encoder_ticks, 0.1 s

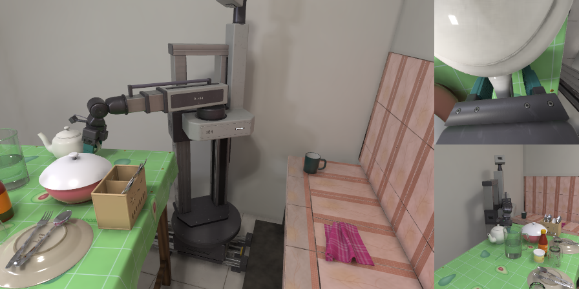R joints 77 57 57 -9 -77 37, 143 -548 256, -10 -26 -96, -92 40 -1, 55. Torso joints 562. Base. Camera 1224 -410 729, -85 32 -41, 35 94 3
2929,57,57,1943,1174,2469,55,562,0,0,2048

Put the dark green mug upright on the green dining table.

2929,57,57,1943,1174,2469,55,581,0,0,2048
